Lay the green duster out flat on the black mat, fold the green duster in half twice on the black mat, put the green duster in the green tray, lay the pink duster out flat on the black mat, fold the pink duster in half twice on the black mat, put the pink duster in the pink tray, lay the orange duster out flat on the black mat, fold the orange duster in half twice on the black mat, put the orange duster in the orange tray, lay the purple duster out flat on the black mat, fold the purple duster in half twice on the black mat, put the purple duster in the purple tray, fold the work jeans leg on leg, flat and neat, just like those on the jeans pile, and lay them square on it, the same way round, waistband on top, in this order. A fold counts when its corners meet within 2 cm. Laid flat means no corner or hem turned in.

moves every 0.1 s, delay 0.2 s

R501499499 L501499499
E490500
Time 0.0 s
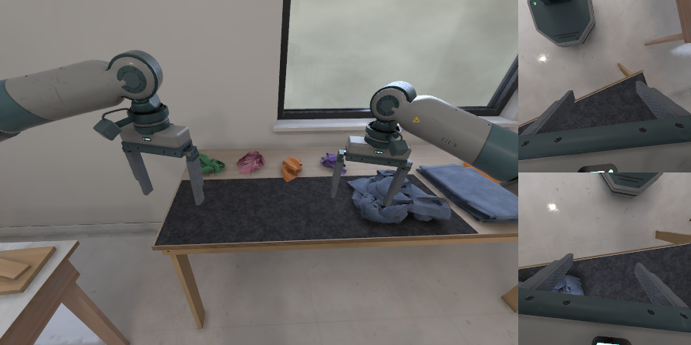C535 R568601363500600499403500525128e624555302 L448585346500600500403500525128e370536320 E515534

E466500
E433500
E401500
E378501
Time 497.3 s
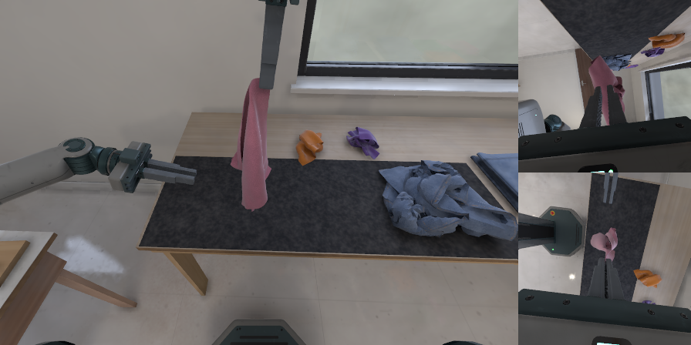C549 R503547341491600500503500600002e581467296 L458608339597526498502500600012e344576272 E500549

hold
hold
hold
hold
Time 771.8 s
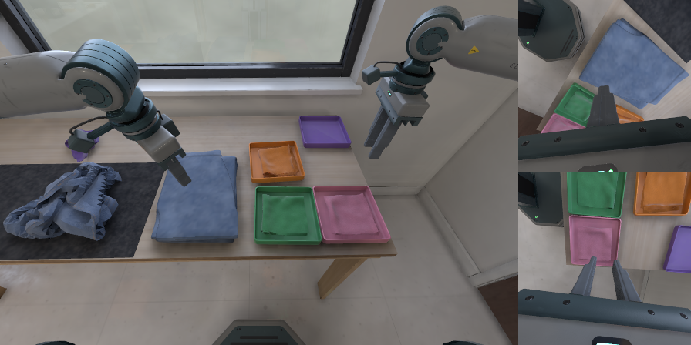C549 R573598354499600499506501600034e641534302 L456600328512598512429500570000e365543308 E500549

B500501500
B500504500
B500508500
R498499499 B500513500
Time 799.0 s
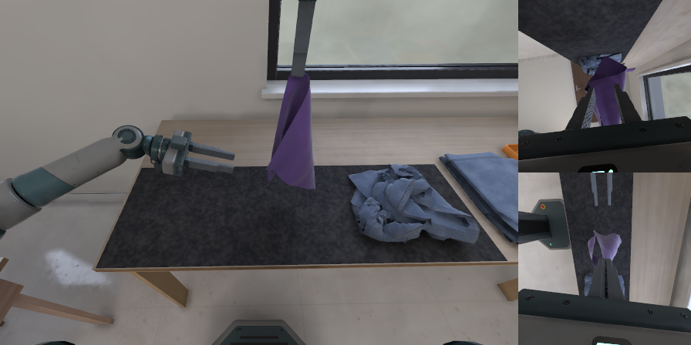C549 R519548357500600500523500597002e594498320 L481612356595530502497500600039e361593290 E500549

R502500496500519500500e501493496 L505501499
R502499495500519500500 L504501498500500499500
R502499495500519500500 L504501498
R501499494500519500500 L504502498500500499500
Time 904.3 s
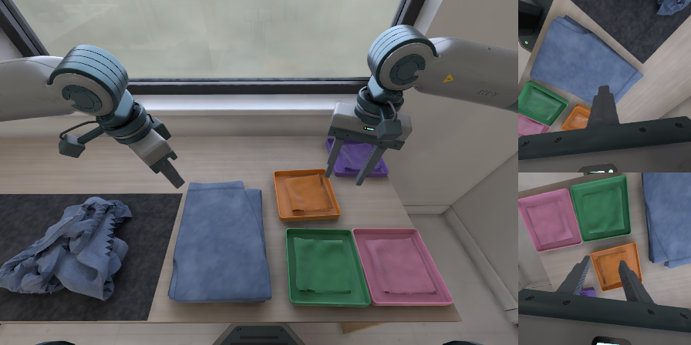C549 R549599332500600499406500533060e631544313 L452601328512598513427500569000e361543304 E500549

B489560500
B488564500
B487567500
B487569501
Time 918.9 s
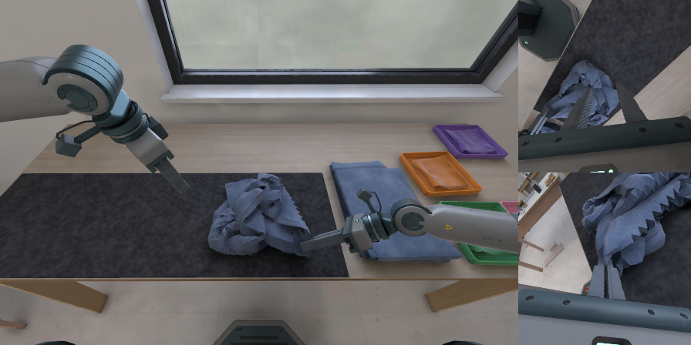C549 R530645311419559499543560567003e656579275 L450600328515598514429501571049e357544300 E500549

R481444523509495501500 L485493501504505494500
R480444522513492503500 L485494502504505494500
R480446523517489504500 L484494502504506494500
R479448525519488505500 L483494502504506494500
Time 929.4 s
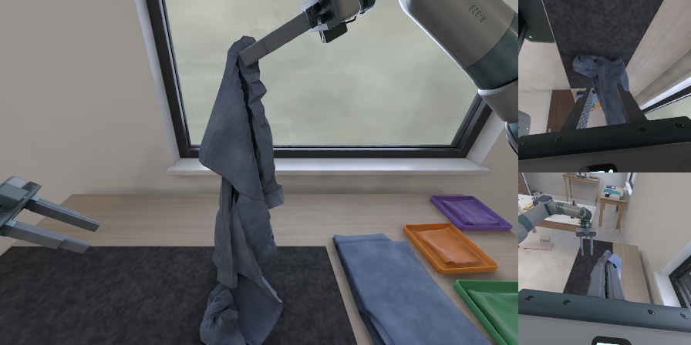C532 R492508356412547498498500600004e610527321 L409592329568571519473500596049e334557237 E500532

hold
hold
hold
hold
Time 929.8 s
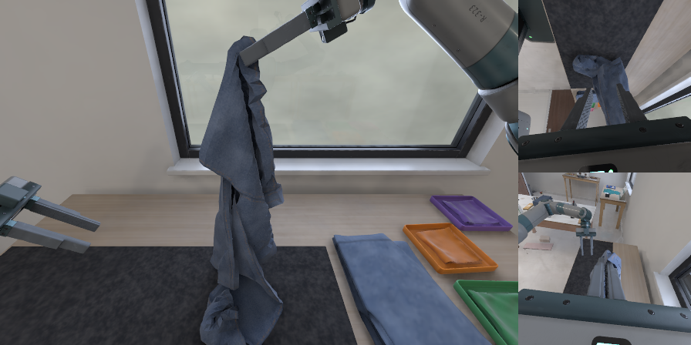C532 R492508356412547498498500600004e610527321 L409592329568571519473500596049e334557237 E500532

hold
hold
hold
hold
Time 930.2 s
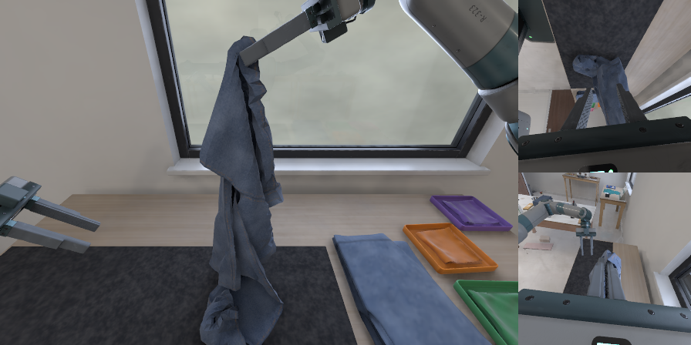C532 R492508356412547498498501600004e610527321 L409592329568571519473500596049e334557237 E500532

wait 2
R502494498e499497501 L501496499e500497502
R502489498e499492501 L502490499e500491502
R502482498e499485501 L502483499e500484502
R502476498e499478501 L502476498e500478502
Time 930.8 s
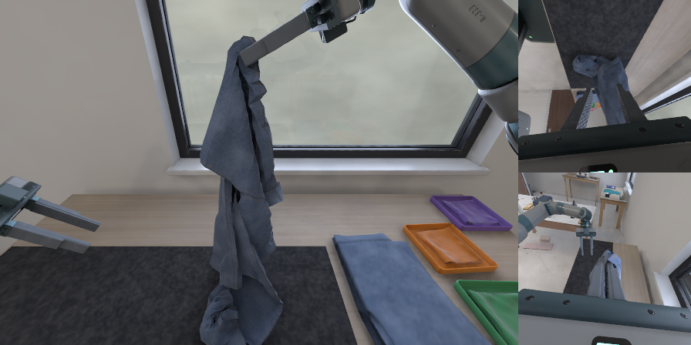C532 R492508356412547498498501600004e610527321 L409592329568571519473500596049e334557237 E500532

R502469498e498473501 L501470498e500474502
R501463498e496469501 L501464498e500472503
R501463498e496469501 L501465499e500471503
R501466498e497471501 L501467499e500471503
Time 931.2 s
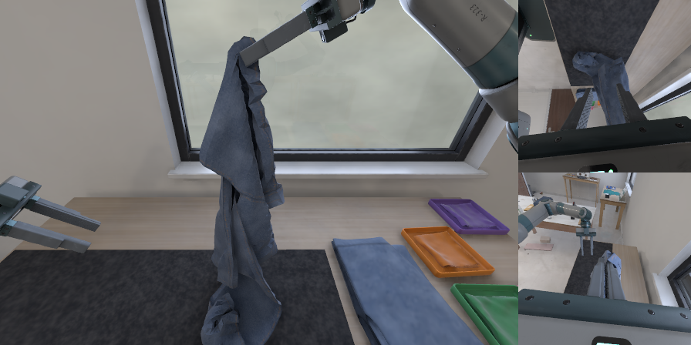C532 R492507356412547498498501600004e610525321 L409592329568571519473500596049e334556237 E500532

R502468498500500502500e498472501 L501470499e500472503
R502470498e499474501 L501471499e500473502
R502471498e499475501 L501472498e500473502
R502470498e498474502 L501471498e500473502
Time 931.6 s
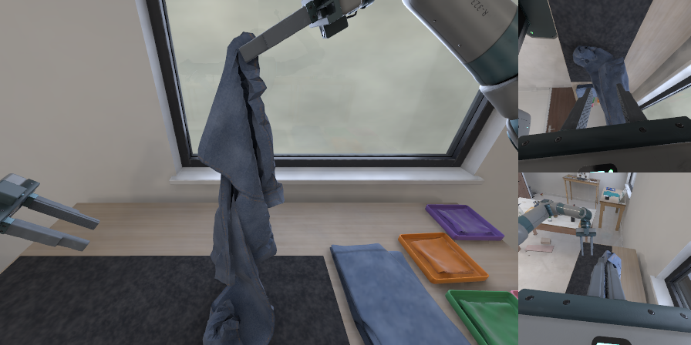C532 R492506356412547498498501600004e610525321 L409591329568570519473500596049e334556237 E500532

R502471498e498474502 L501472498e500473502
R502472498e498475502 L501473498e500473502
R502472498e498474502 L501473499e500473502
R502471498e498474502 L502472499e500473502
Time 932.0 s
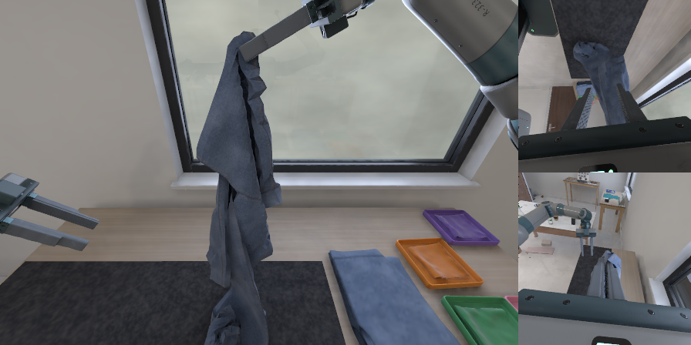C532 R492506356412547498498501600004e610525321 L409590329568571519473500596049e334556237 E500532

R502470498e498473502 L502471499e500473503
R502471498e498474502 L502472498e500473502
R502470498e497473502 L501472498e500473502
R502472498e498474502 L501473498e500473502
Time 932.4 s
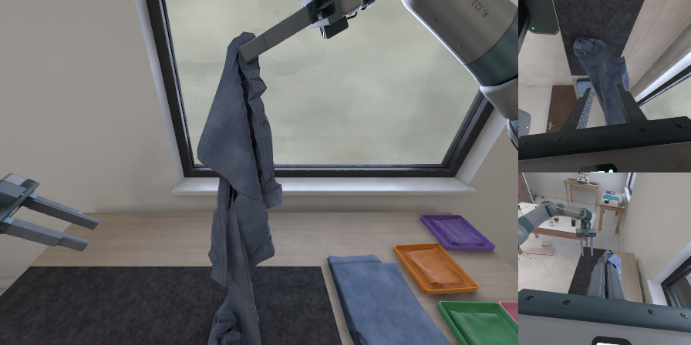C532 R492506356412547498498501600004e610525321 L409590329568571519473500596049e334556237 E500532

R502471498e498474502 L501472499e500473502
R502473498e499475502 L501474499e500473502
R502477498e500478502 L501478499e500474502
R502484498 L502485498
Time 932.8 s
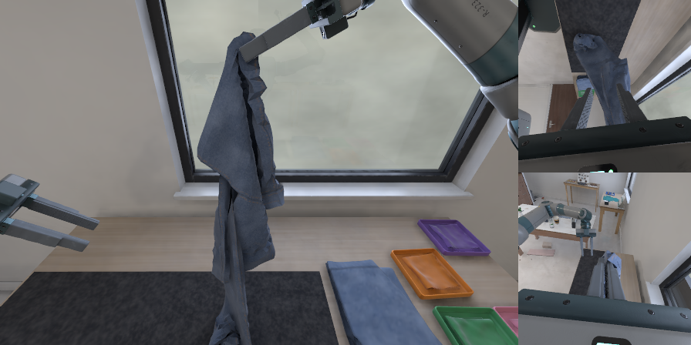C532 R492506356412547498498501600004e610525321 L409591329568571519473500596049e334556237 E500532

L502492498
hold
hold
hold
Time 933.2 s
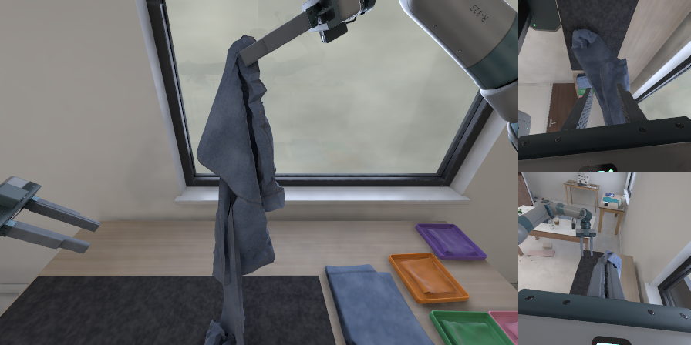C532 R492508356412547498498501600004e610527321 L409592329568571519473500596049e334557237 E500532

hold
hold
hold
hold
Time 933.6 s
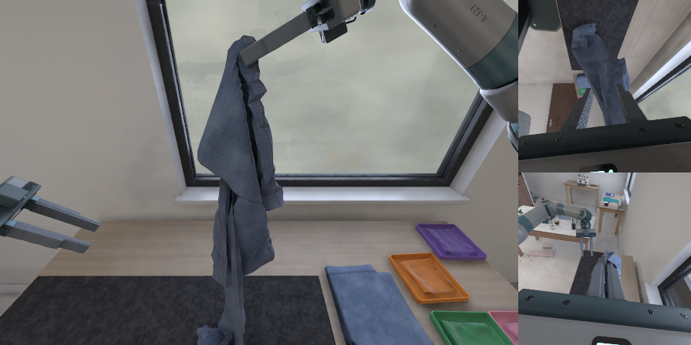C532 R492508356412547498498501600004e610527321 L409592329568571519473500596049e334557237 E500532

hold
hold
hold
hold
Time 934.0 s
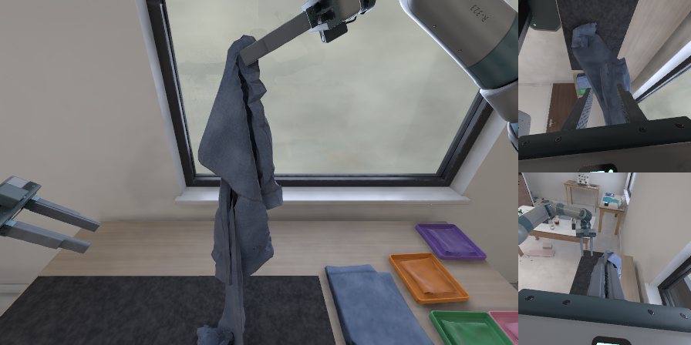C532 R492508356412547498498501600004e610527321 L409592329568571519473500596049e334557237 E500532

hold
hold
hold
hold
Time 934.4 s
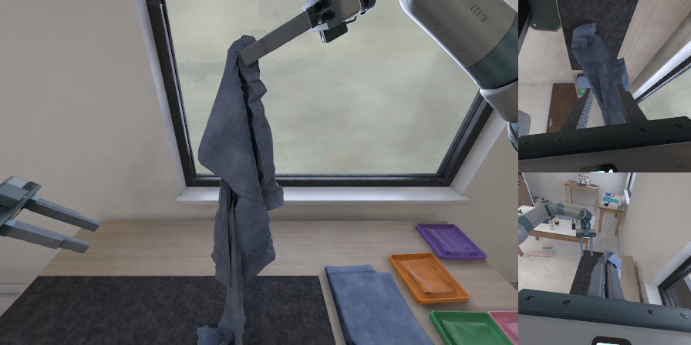C532 R492508356412547498498501600004e610527321 L409592329568571519473500596049e334557237 E500532

hold
hold
hold
hold
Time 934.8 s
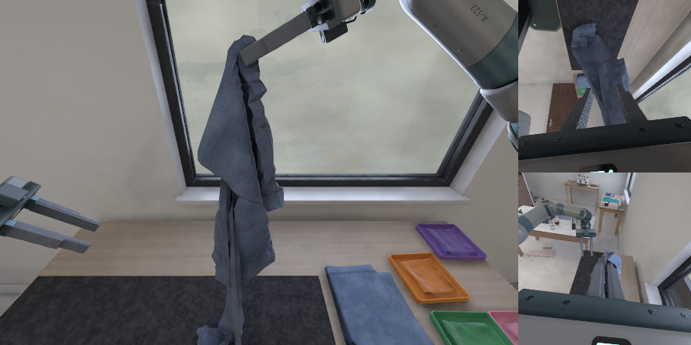C532 R492508356412547498498501600004e610527321 L409592329568571519473500596049e334557237 E500532

hold
hold
hold
hold
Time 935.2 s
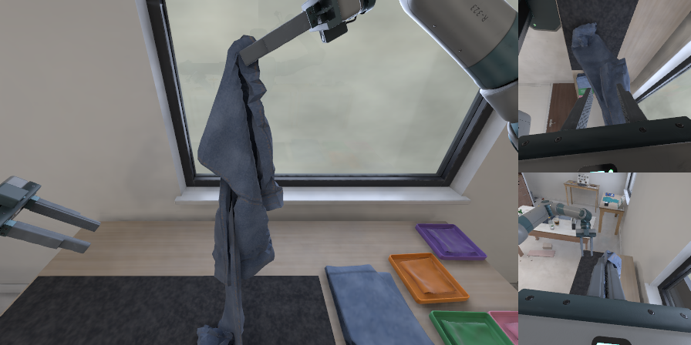C532 R492508356412547498498501600004e610527321 L409592329568571519473500596049e334557237 E500532

hold
hold
hold
hold
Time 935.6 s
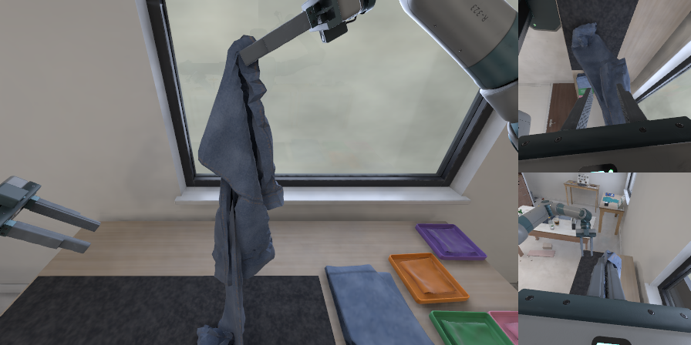C532 R492508356412547498498501600004e610527321 L409592329568571519473500596049e334557237 E500532

hold
hold
hold
hold
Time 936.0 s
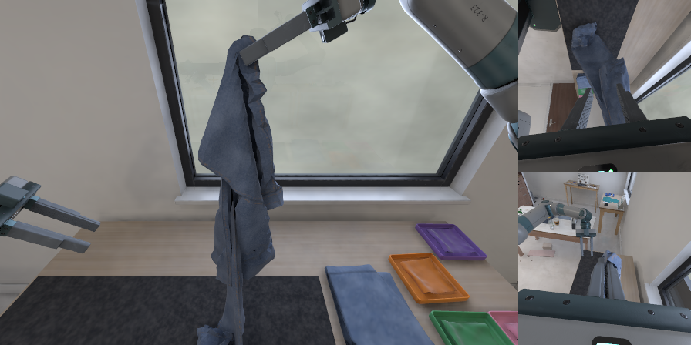C532 R492508356412547498498501600004e610527321 L409592329568571519473500596049e334557237 E500532

hold
hold
hold
hold
hold
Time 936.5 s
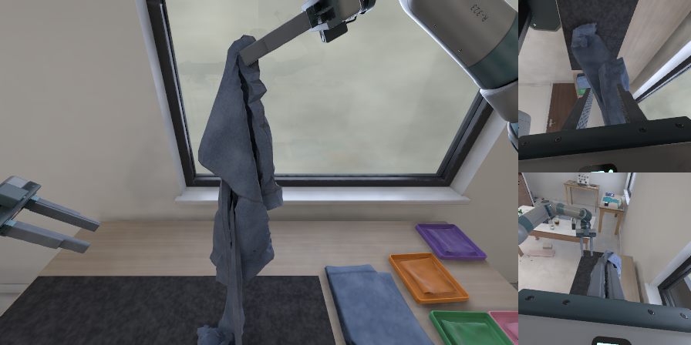C532 R492508356412547498498501600004e610527321 L409592329568571519473500596049e334557237 E500532

hold
hold
hold
hold
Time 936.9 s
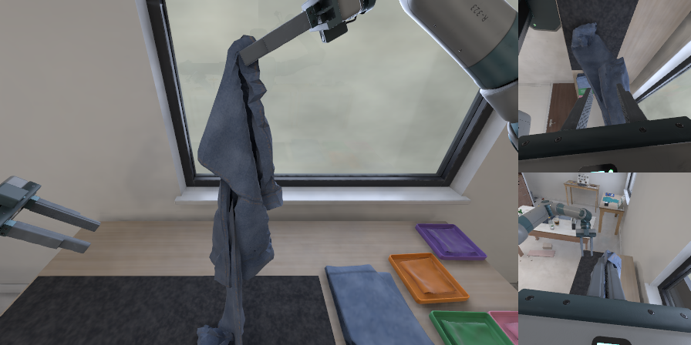C532 R492508356412547498498501600004e610527321 L409592329568571519473500596049e334557237 E500532

hold
hold
hold
hold
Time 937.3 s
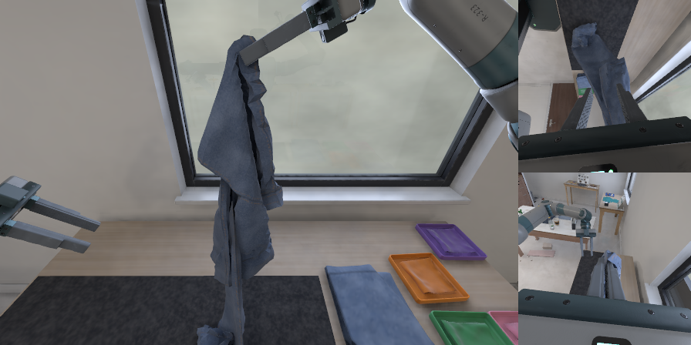C532 R492508356412547498498501600004e610527321 L409592329568571519473500596049e334557237 E500532

hold
hold
hold
hold
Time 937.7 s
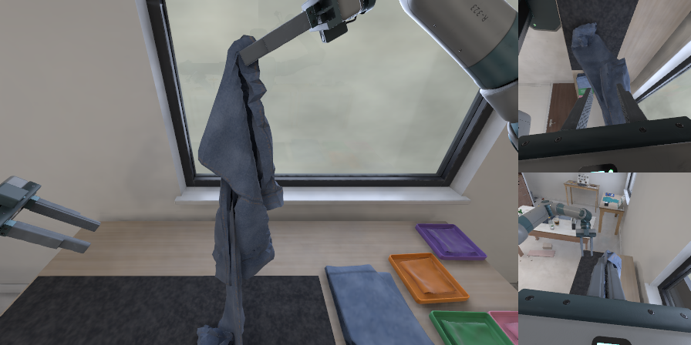C532 R492508356412547498498501600004e610527321 L409592329568571519473500596049e334557237 E500532

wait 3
Le500501502
Le500501502
Le500501502
Le500500503
Le500500503
Le500500503
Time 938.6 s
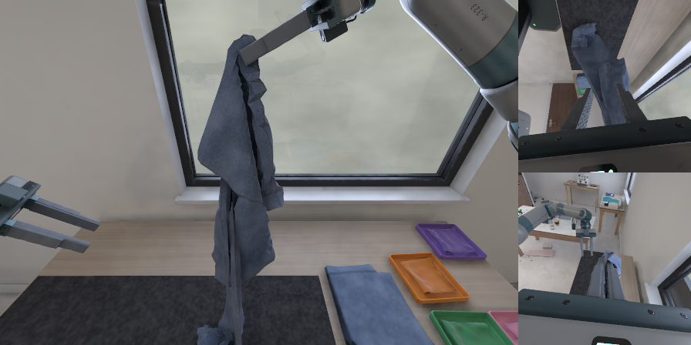C532 R492507356412547498498501600004e610527321 L409592329568571519473500596049e334557237 E500532

Le500500503
Le500500503
Le500500503
Le500500503
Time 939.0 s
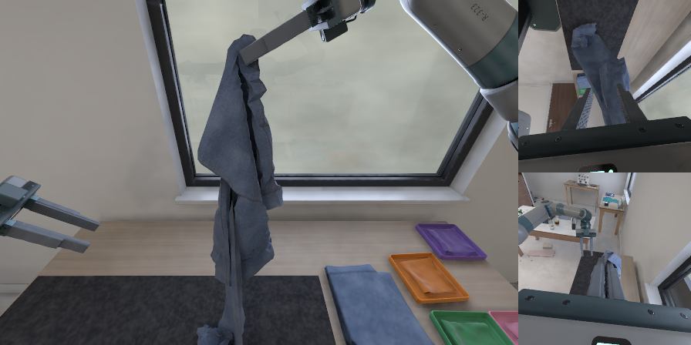C532 R492507356412547498498501600004e610527321 L409592329568571519473500596049e334557237 E500532

Le500500503
Le500500503
R502497498500501501500 L502499499501500500500e500500501
R502497499500505501500 L503500499501499498500e500500499
R502497501500509501500 L505501499502498496500e500500496
R502496503500514500500 L508502498503498494500e500500493
R502495504500517500500 L509503498503498493500e505567504
R502495505500519500500 L509503498504497493500
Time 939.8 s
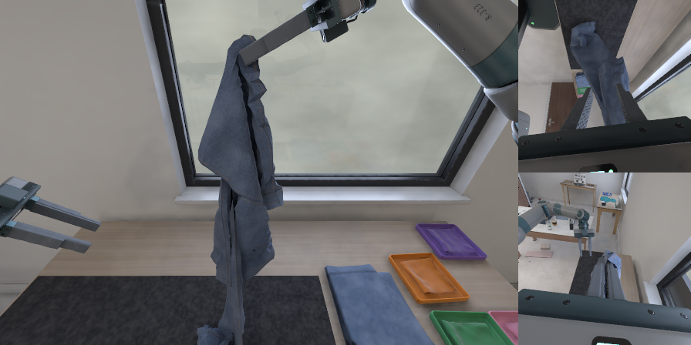C532 R492508356412547503504501600004e612525319 L410592329570569521472499596049e334557235 E500532

R503495506501519501500 L509504499504497492500
R503496506501520501500 L510506500504496491500
R503496506500520501500 L509506500504497492500
R504496506500520500500 L509505500504497492500
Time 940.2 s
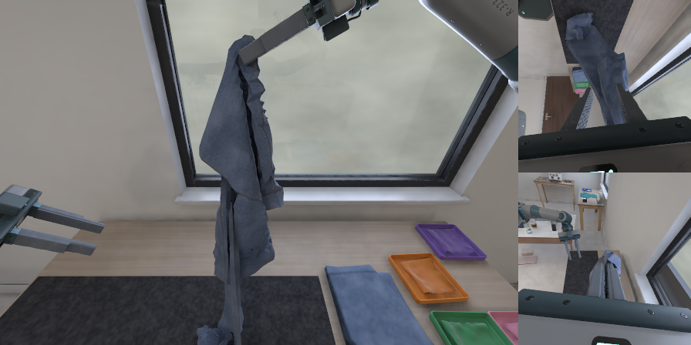C532 R492507359414548520524501597004e616520314 L412594330574562525469498595049e334558232 E500532

R504496506500520500500 L509505499504497492500
R504496506501520500500 L509505499504497492500
R504496506501520500500 L508505499504497492500
R505497506501520501500 L508504499504497492500
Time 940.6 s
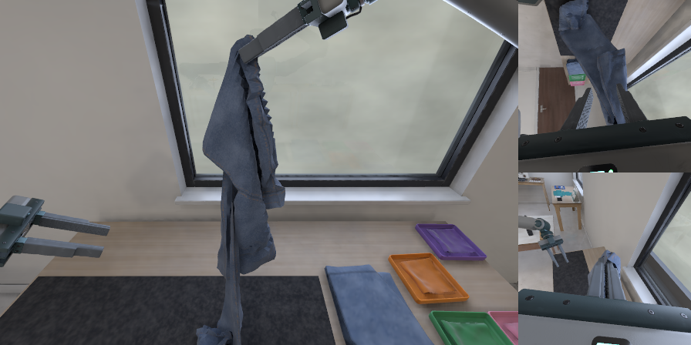C532 R493507361421548538544501590004e617512309 L415596330578554530466497594049e334558229 E500532

R505496506500520501500 L508504499504496492500
R505496506500520500500 L509503499504496492500
R505496506500520500500 L509503499504497492500
R506497506501520500500e484473489 L509503499504497492500
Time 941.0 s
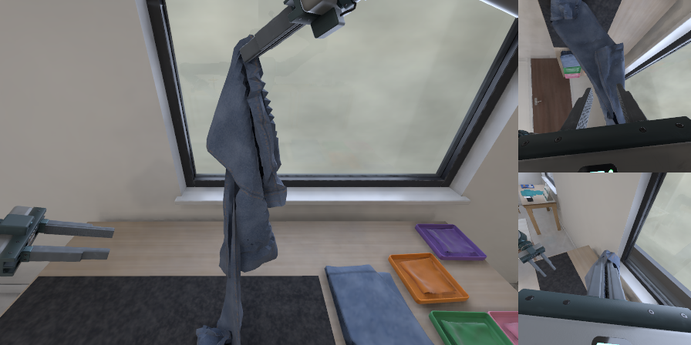C532 R494507364431549554563501578004e616504306 L417598330582546535463496593049e334559226 E500532

R507497506501521500500 L508504499504497492500
R507497505501520500500 L508504500504497492500
R507497505501520500500 L509504500504497492500
R507497505500520500500 L509505499504497493500
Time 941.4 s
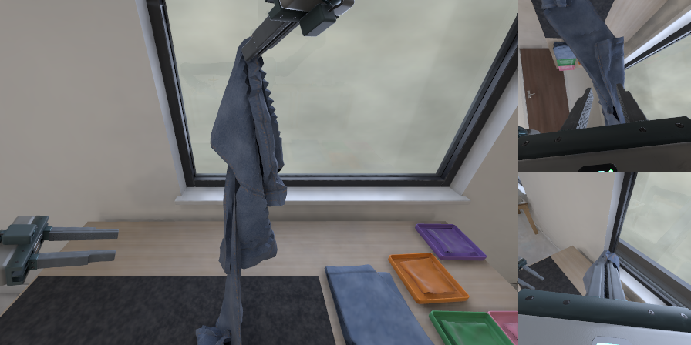C532 R495506366445549567578501563004e611495302 L419599330584537540459495591049e334559225 E500532

R507497506500521500500 L509505499504497493500
R506497505499521500500 L508504499504497493500e500513498
R505497505499520500500 L507504499504497492500e501526495
R505497505499520500500 L507503499504497492500e502535492
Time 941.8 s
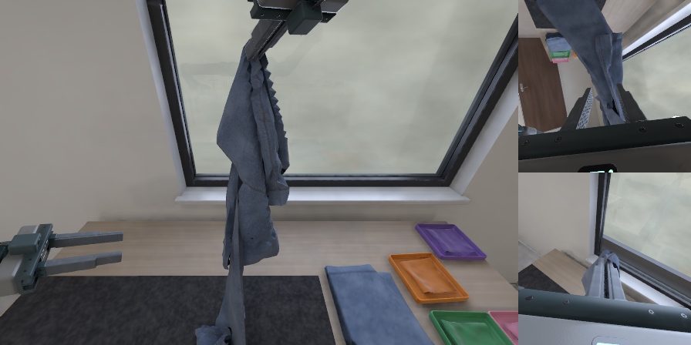C532 R497506369461550577590501544004e603488301 L422601331586528544456495590049e334560225 E500532

R504497505500520500500 L508503498504496491500
R505497505500520500500e464478498 L510505498505496490500
R505498506500520500500 L512505499505496489500
R504498506500520501500 L514505499505497489500
